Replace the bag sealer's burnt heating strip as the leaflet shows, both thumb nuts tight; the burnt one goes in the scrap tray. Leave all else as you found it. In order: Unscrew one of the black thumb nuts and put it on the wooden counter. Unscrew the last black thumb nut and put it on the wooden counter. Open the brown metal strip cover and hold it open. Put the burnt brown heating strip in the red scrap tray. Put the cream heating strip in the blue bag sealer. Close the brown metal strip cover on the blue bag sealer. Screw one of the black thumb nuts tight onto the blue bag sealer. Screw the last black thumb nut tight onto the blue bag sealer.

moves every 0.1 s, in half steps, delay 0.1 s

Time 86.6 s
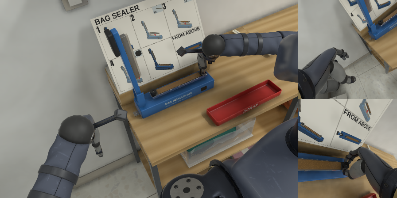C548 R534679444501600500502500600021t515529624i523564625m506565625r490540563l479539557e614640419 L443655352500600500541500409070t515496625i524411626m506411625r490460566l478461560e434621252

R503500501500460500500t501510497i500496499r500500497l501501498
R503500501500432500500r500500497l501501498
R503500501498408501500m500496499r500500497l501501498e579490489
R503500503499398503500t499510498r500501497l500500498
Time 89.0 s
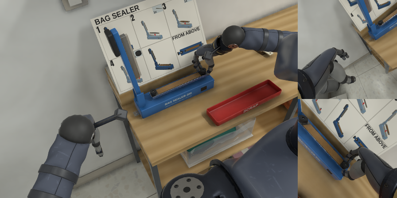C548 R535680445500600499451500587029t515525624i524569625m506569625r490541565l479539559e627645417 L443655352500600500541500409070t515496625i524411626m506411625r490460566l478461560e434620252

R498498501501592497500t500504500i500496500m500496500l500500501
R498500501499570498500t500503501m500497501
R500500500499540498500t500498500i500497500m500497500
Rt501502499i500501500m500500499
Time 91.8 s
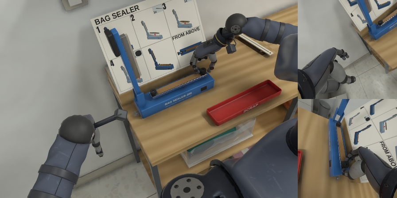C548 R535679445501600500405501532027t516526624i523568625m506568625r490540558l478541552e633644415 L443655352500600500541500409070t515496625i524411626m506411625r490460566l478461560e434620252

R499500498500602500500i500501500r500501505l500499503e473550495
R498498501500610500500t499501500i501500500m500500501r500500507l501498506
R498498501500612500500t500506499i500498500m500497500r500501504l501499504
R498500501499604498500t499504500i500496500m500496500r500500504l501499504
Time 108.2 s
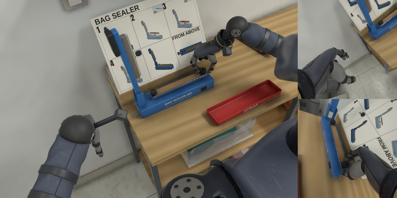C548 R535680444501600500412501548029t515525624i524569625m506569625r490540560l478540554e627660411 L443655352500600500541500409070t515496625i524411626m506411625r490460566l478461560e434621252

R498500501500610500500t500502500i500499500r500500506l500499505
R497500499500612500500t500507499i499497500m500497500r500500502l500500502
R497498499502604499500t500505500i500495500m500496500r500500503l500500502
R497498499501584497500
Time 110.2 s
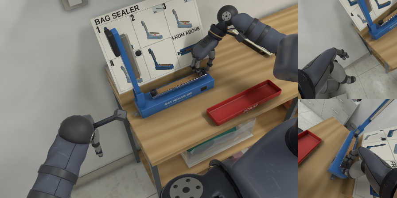C548 R534680445501600500405501469025t517528624i524567625m507568625r491540560l479539554e619656415 L443655352500600500541500409070t515496625i524411626m506411625r490460566l478461560e434620252

R501500497500598500500t499497500i500502500r500500502l500500502
R499500496501604502500t499497500r499500503e536524483
R499500498501604502500r499501503l501499502e509530484
R499498498500606500500r499501503l501499502
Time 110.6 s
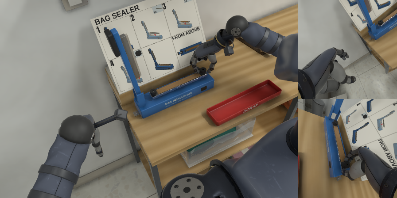C548 R535680444501600500410500543030t516525624i524569625m507569625r490540563l479539556e627661411 L443655352500600500541500409070t515496625i524411626m506411625r490460566l478461560e434620252

R497500499500610500500t499500500r500500503l500500503
R497500499500612500500t500504500i500498500m500498500r500500502
R497500499500608500500t499502500i500497500m500497500
R497498499500590500500t500504500i500496500m500495500r500500501
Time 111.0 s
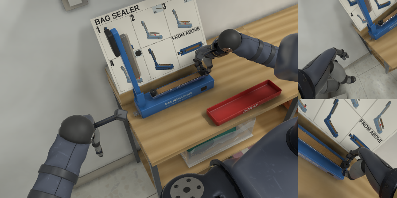C548 R534680444499600500470500595026t515527624i524568625m507568625r490540566l479539559e616664411 L443655352500600500541500409070t515496625i524411626m506411625r490460566l478461560e434620252

R497500499499568498500t500503500i500496500m500495500
R500500500499540496500i500499500m500499500
Rt500507498i500498499m500497498r500501498l500500498
Rt501510497i499496498m499495497r500500497l501500497
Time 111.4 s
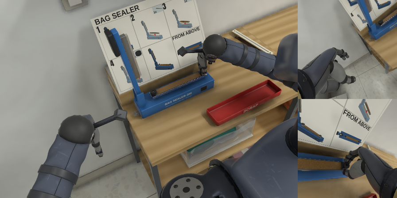C548 R534679444500600500502500600022t515529624i524565625m507566625r490540566l478539559e607665411 L443655352500600500541500409070t515496625i524411626m506411625r490460566l478461560e434620252

Rt501506498i499498499m499497498
Rt501506499i499497500m500497499r500500497l501501497
Rr500500497
Rt500506499l500501498
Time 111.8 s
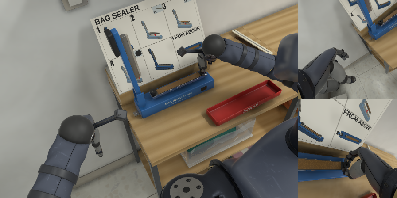C548 R534679444500600500502500600021t515530624i523565625m506565625r490540562l479540555e607665411 L443655352500600500541500409070t515496625i524411626m506411625r490460566l478461560e434620252

R502500499m500496499r500500497l500500498
hold
Rr500501497l500501498
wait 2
R502500499500474500500r500501499l500501499
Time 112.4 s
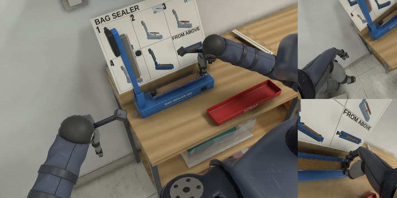C548 R534679444500600500502500600021t515530624i523565625m507565625r490541558l478541552e607665411 L443655352500600500541500409070t515496625i524411626m506411625r490460566l478461560e434620252

R502500499500444500500
R502500499500418500500
R502500499500398500500t499508498i500496499r499501499e580486499
R503500501499390503500t499509498i500495499m500496499
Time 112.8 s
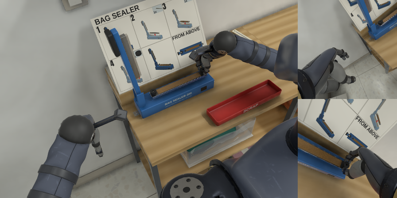C548 R534679444501600500447501585020t516530624i523565625m506565625r490542557l478542551e620663411 L443655352500600500541500409070t515496625i524411626m506411625r490460566l478461560e434620252

R503500501499390503500i500494498
R503500501501392502500r500501499
R501500502501394502500m500495498
R501500502498392501500
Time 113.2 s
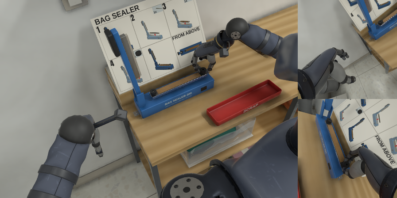C548 R535679445501600501402501521019t516531624i524565625m507565625r490543556l478542551e626659412 L443655352500600500541500409070t515496625i524411626m506411625r490460566l478461560e434620252

R501500502498392501500t499507498i499496499m500496499
R500500500499406503500t500503500i500498500m500498500
R502500499499430503500t500499500i500501500m500501500
R502500499500482500500t500498500i500502500m500502500
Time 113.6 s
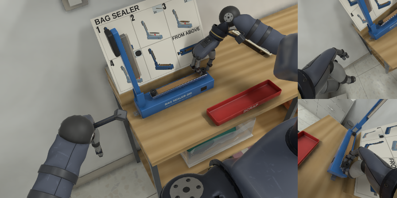C548 R535679445500600500411500454020t516530624i524565625m507565625r490543556l478542551e615655415 L443655352500600500541500409070t515496625i524411626m506411625r490460566l478461560e434620252

R500500500499536498500t500497500i500504500m500504500
R502500499500576500500t500497500i500504500m500504500
R502500499500600500500
R499500498500606500500t500497500i500501500r500498503l501498502
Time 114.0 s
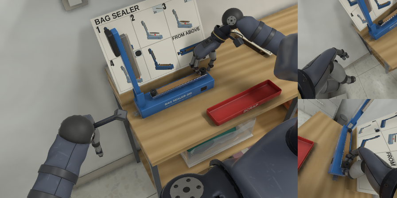C548 R535679445501600500400501501028t516527624i524569625m507570625r490543556l478542551e624658413 L443655352500600500541500409070t515496625i524411626m506411625r490460566l478461560e434620252

R497498497501606502500r500499503l500499503
R499500496501606502500t499498500r500498506l501498506
R499500498500608500500t499500500i499498500m500498500r500499508l500499507
R498500501500610500500t500504500r500499506l501499505
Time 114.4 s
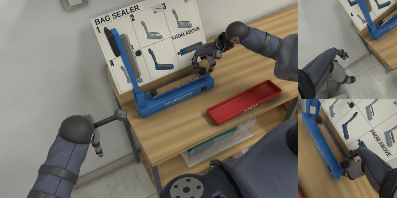C548 R535680444500600500431500572030t515525624i524569625m507570625r490541562l479540557e625661411 L443655352500600500541500409070t515496625i524411626m506411625r490460566l478461560e434620252

R496498501500610500500t500502500
R497500499499596498500t500505500i500496500m500495500r500500501
R499500498501574497500i500496500
R499500498501524497500t500502500i500499500m500499500
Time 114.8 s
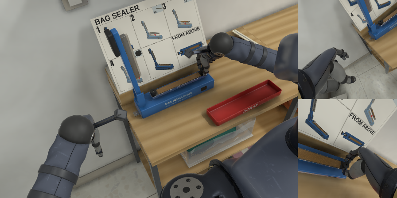C548 R534679444499600500489500599023t515528624i523566625m507566625r490540566l479539559e614663412 L443655352500600500541500409070t515496625i524411626m506411625r490460566l478461560e434620252

R500500500499468498500t501506498i500499499m500499499r500500499l500500499
R503500501497426499500t501510497i500497499m499497498r500500497l500500497
R503500501499402498500t501510497i500496499m499495498
R503500501500392500500i499495499r500500497
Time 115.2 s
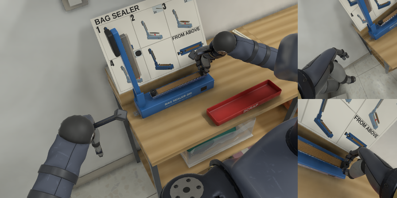C548 R535679444501600500451501587020t516531624i524565625m506565625r490540563l479539557e620662412 L443655352500600500541500409070t515496625i524411626m506411625r490460566l478461560e434620252

R503500501498390501500t499509498m500496499r500500497l501501498
R503500501498392501500l501501498
R501500502499392503500r500500497l501501498
R501500502499392503500r500500497l500500498
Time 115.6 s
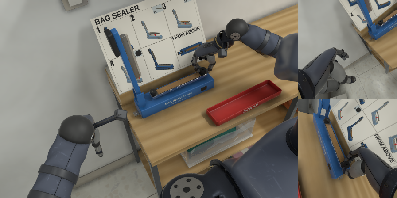C548 R535679444501600500403501524019t516531624i523566625m506565625r490540561l479540555e627658412 L443655352500600500541500409070t515496625i524411626m506411625r490460566l478461560e434620252

R501500502499392503500t499507498
R500500500498404501500t500503499i500498499m500498499r500501500
R500500500500424500500t500499500i500501500m500501500r500500502l500500501
R501500497500470500500t500498500i500502500m500502500
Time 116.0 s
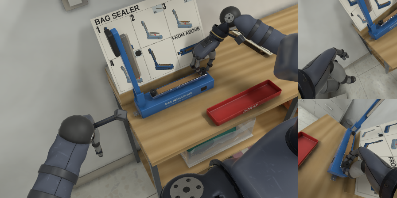C548 R535679445500600500410500456021t516530624i523566625m506565625r490541559l479540554e616654415 L443655352500600500541500409070t515496625i524411626m506411625r490460566l478461560e434620252

R501500497500526500500t500497500i500503500m500503500
R502500499500568500500i500503500m500503500
R502500499500592500500t500498500i500501500
R499500498500602500500t500497500r500500502l500500502
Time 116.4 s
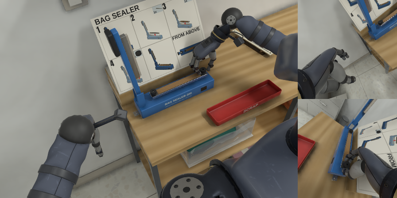C548 R535680445501600500400501496027t515528624i523569625m506569625r490540561l479540554e624657413 L443655352500600500541500409070t515496625i524411626m506411625r490460566l478461560e434620252

R499500498501604502500i500500501m500501500e524528483
R499498498501606502500i500501500
R499498498500608500500t500498500r500500502l500500502
R498498501500610500500t500502500i500499500m501499500r500500503l501499503
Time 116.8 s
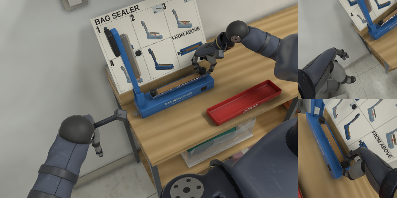C548 R535679444500600500427500568030t515525624i523569625m506569625r490540563l478540557e625662411 L443655352500600500541500409070t515496625i524411626m506411625r490460566l478461560e434620252

R496500501500610500500t500507499i500496499m500497499r500500502l501499501
R496500499499600498500t500504500i500496500m500496500r500500502l500499502
R497498499501582497500t500503500i500496500m500496500l500500501
R499500498501554497500t500497501m500497501
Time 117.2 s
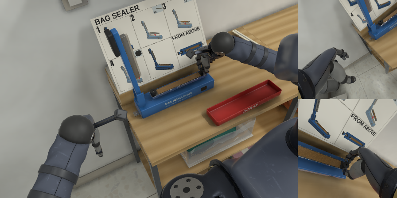C548 R534679444499600500491500600023t515528624i523566625m506566625r490540566l479539559e610664411 L443655352500600500541500409070t515496625i524411626m506411625r490460566l478461560e434620252

R500500500499524498500t501501500i500501500m500501500
Rt501506498i500499499m500499499r500500498l500500499
Rt501511497i499497499m500498498r500500497l501500497
Rm500497499
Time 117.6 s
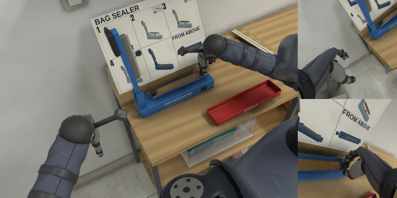C548 R534679444500600500502500600022t515529624i524565625m506565624r490540565l479539559e607664411 L443655352500600500541500409070t515496625i524411626m506411625r490460566l478461560e434620252

R500500500499492498500i499496499m500497499r500500497
R501498502500476500500t501509498i500496499r500500497l500500498
R503498501500448500500m500497499l500500498
R502498499500416500500r500500497l500500498
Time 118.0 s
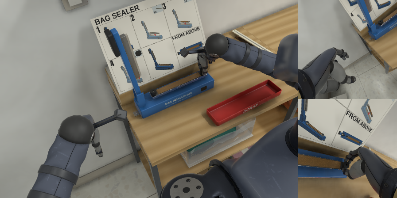C548 R535679444501600500482500598020t516530624i523565625m506564624r491540561l479539555e612664411 L443655352500600500541500409070t515496625i524411626m506411625r490460566l478461560e434620252

R502498499498396501500t500510498i500495499r500500497l500501498
R502498499498390501500l500501498
R500498500501390502500
R500500500499392503500t500508498m500496499r499501498l500501498
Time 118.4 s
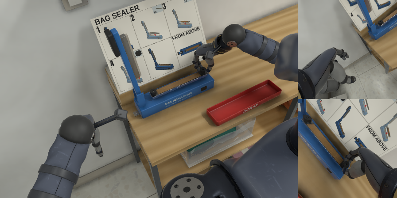C548 R535679444502600500417501556020t515531624i524566625m506565624r491540558l479540553e625661411 L443655352500600500541500409070t515496625i524411626m506411625r490460566l478461560e434620252

R500500500499394503500
R501500502499396503500
R500498500498398501500t501505498i499497499m500497499
R500498500500404500500t500501500i500499500m500499500r500500501l500500501
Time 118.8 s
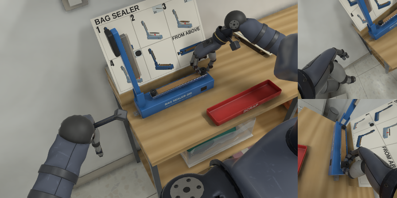C548 R535679445501600500400501491019t515531624i524566625m506565624r490541557l478541552e623658413 L443655352500600500541500409070t515496625i524411626m506411625r490460566l478461560e434620252

R500500500501432502500t500499500i500501500m500501500
R502500499501494502500t500498500i500503500m500503500
R502500499500550500500t500497500i500504500m500504500
R501500497500586500500i500503500
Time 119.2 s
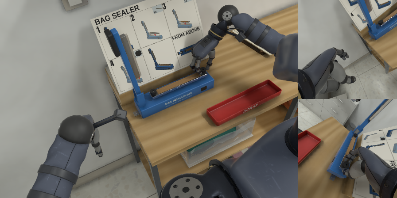C548 R535679445500600500404500471025t515528624i524568625m506567625r490541558l478541553e618657414 L443655352500600500541500409070t515496625i524411626m506411625r490460566l478461560e434620252

R501500497500604500500t500497500i500501500r500500502l500500501
R499500498500606500500t500497500r500500504
R499500498500606500500r500499503l501498503
R497500497500608500500r500500502l501498504
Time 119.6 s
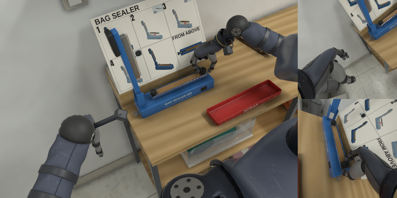C548 R535679444501600500412501547030t515525624i524569625m506569625r490541561l478541554e627660411 L443655352500600500541500409070t515496625i524411626m506411625r490460566l478461560e434620252

R497500499500610500500t500501500m500501500r500500505l501498506
R499500498500610500500t501506499i499498500m500499500r500500504l500500503
R500498500502604499500t500504500i500496500m500496500r500500504l500500503
R497498499501588497500t500504500i500496500l500500501
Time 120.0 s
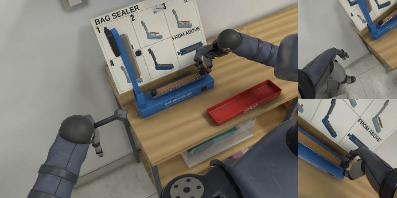C548 R535679444499600500473500596025t515528624i524568625m506568625r490540565l478539559e616663412 L443655352500600500541500409070t515496625i524411626m506411625r490460566l478461560e434620252

R497500499499556498500i500496500m500496501
R500500500499502498500t501500500i500499500m500501500
R503500501499450498500t501504499i499498499m500499499r500500499l501500499
R503502501499414498500t501509498i499497499m500497498r500500497l501500497
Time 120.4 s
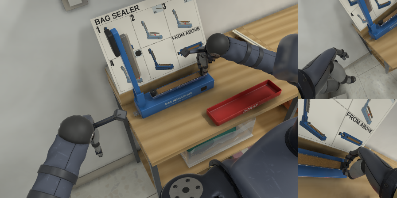C548 R534679444500600500479500598022t516529624i524565625m506566625r490540566l479539560e614663412 L443655352500600500541500409070t515496625i524411626m506411625r490460566l478461560e434620252

R503502501500396500500t500510498i499496499e578484498
R503502501498390501500i500495499m500497499r500500497
R503500501498390501500m500496500r500500497l501501497
R503500501498392501500t499508498i500494499
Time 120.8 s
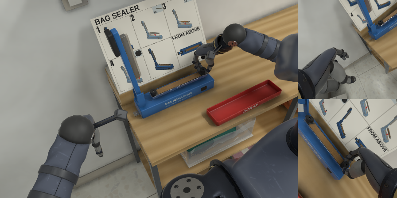C548 R535679444501600500421501562019t516531624i524565625m506565624r490540563l479539557e625660412 L443655352500600500541500409070t515496625i524411626m506411625r490460566l478461560e434620252

R503500501499394503500i499493499m500495499r500500497
R501502502499392503500r500500497l500500498
R500502500498394501500t500506499i499496499m500496499r500500498
R500502500498410501500t500502500i500499500m500499500r500500501l500500501
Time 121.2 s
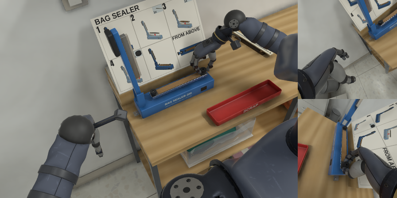C548 R535679445501600500403501477019t516531624i524564626m506564625r490540559l479540554e620656414 L443655352500600500541500409070t515496625i524411626m506411625r490460566l478461560e434620252

R500502500498438501500t500499500i500502500m500501500
R502502499500492500500t500498500i500503500m500503500
R502502499500544500500t500497500i500504500m500504500
R504500499500580500500t500497500m500504500
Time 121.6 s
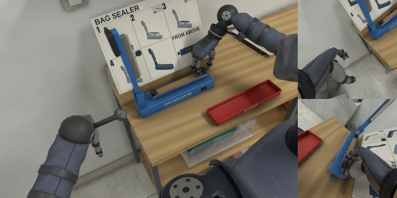C548 R535679445501600500406501467024t516528624i524567626m506567625r490540561l479540555e619655415 L443656352500600500541500409070t515496625i524411626m506411625r490460566l478461560e434620252

R501498497500598500500
R499498498500604500500t500497500r500500502l500500502
R499500498501604502500
R497500499501606502500t499498500r500500503
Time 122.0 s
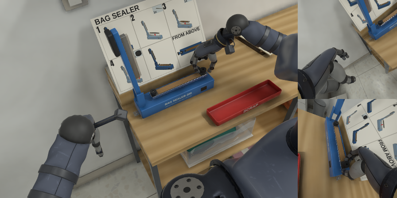C548 R535679444501600500409501541029t516525624i524569626m506569625r490540562l479540557e628658412 L443655352500600500541500409070t515496625i524411626m506411625r490460566l478461560e434620252

R497500497500610500500t499501500i500499500m500498500r500500504l500499503
R497500499500610500500t499501500r500500502
R498498501500608500500t500503500i500495500m500498500r500500502
R497498499499594498500t500505500i500495500m500496500
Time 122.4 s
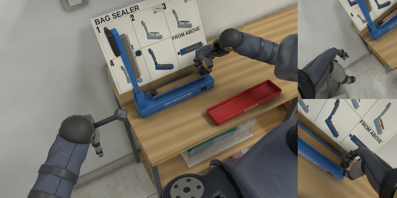C548 R535679444499600500467500595027t515526624i524568626m506568625r490540565l479539559e618661412 L443655352500600500541500409070t515496625i524411626m506411625r490460566l478461560e434620252

R497500499501574497500t500501500i500498500m501500500
R499500498501542497500t500505499i499498499m500498500r500500499l500501499
R502500499499514498500t501508498i499496498m500497499r500500497l501500498
Rt501509497l501501497
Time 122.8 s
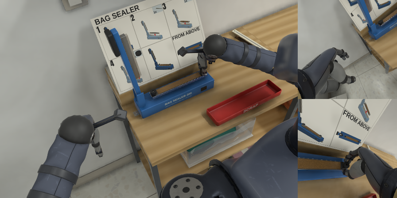C548 R534679444500600500502500600021t515530624i524565625m506566625r490540565l479539559e609662413 L443655352500600500541500409070t515496625i524411626m506411625r490460566l478461560e434620252

Rt500505499r500500497
R500500500499498498500t500507498i499496499r500500497l501500497
R501500502500476500500i499495499m500497499r500500497l500500498
R503500501500448500500t500508498r500500497l500500498
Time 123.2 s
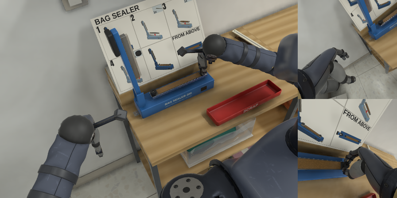C548 R534679444500600500495500600020t515530624i523565625m506565625r490540561l479539555e610662413 L443656352500600500541500409070t515496625i524411626m506411625r490460566l478461560e434620252

R503500501500422500500t500509498i500495499m500496499r500500497l500500498
R503500501500402500500l500501498
R502500499498392501500t500510498r500501498l500501498
R502500499498388501500
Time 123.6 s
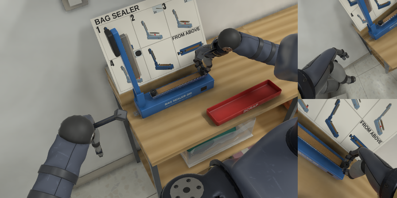C548 R535679444501600500441501581019t516531624i524565625m506565625r491540559l479540553e621661412 L443655352500600500541500409070t515496625i524411626m506411625r490460566l478461560e434620252

R502500499499390503500
R500500500499394503500i499494498r499501499l500501499
R501502502499394503500
R500502500499394503500t500507498i499494499
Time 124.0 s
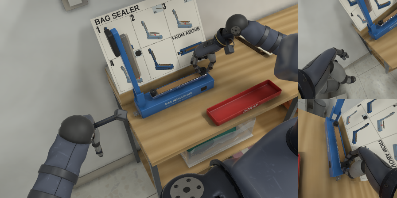C548 R535679445501600500400501503019t515531624i524564625m506565625r490541557l478541552e625657413 L443655352500600500541500409070t515496625i524411626m506411625r490460566l478461560e434620252

R500500500501408502500t500503499i499498500m500498499
R501500502500426500500t501500500i500501500m500501500r501499501l500499501
R500500500500470500500t501499500i500503500m500502500
R500500500500526500500t501498500i500504500m500503500
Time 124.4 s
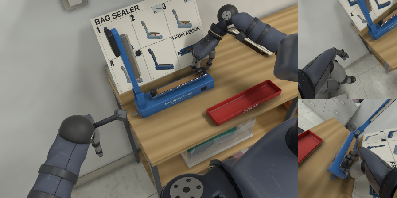C548 R534679445500600500411500454022t515529624i524566625m506566625r491541558l478541552e616654416 L443656352500600500541500409070t515496625i524411626m506411625r490460566l478461560e434620252

R503500501500568500500t500497500i500505500m500504500
R502500499500592500500t500497500i500503500
R499498498500602500500t500496500m500501500r499500503l501499502
R499498496500604500500r499500504l501498503e526524484
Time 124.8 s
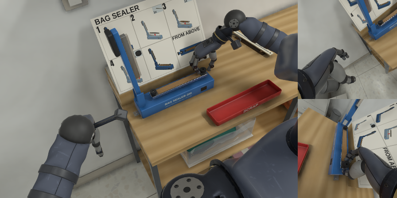C548 R535679445501600500401501515029t515526624i524570625m506570625r491540558l478540553e626657413 L443655352500600500541500409070t515496625i524411626m506411625r490460566l478461560e434620252

R499500496500606500500r500499504l501499505
R497500499501608502500r500500502
R498500501502610499500t500502500i499499500r500500504l500500504
R497500499500610500500t500507499i499497499m500498499r500501502l500500501
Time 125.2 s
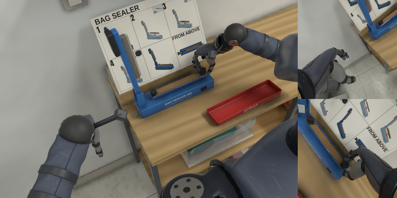C548 R535679444500600500442500582030t515525624i524570625m506569625r490540563l479539558e623661412 L443655352500600500541500409070t515496625i524411626m506411625r490460566l478461560e434620252

R497498499500600500500t500504500i500495500m500496500r500500503l500500502
R499500498499582498500t500503500
R500500500t500498501m500497501
R500500500501486497500t500499500i500501500m500501500
